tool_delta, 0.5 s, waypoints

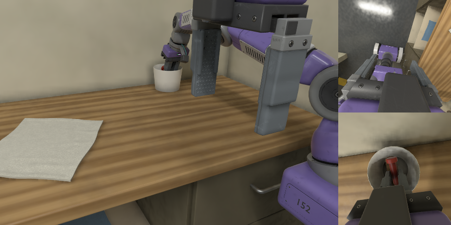R 11 316 1145, -21 91 35, 87 0 50, 22. L 68 101 273, 0 100 0, -47 0 88, 94. Camera 387, 1 40 92, 100 -3 0

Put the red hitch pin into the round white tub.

R500500499500500500513 L500500500
